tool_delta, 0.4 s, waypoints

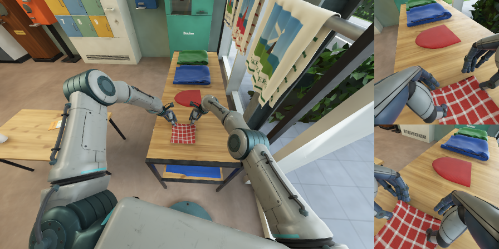R 26 649 526, -41 85 -33, -2 35 94, 45, tips 15 18 122, 21 77 123, 4 77 123, -13 77 119, -28 79 107. L -81 655 519, 44 84 -32, 2 -37 -93, 45, tips 15 -18 122, 21 -77 123, 4 -78 123, -12 -77 119, -28 -79 107. Camera 1482, 0 79 61, 100 0 0

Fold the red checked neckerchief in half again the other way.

R510496480500500500499t500500500i500500500m500499500r500500501l500500500 L509504479500500500500t500500500i500499500m500500500r500500500l500500500
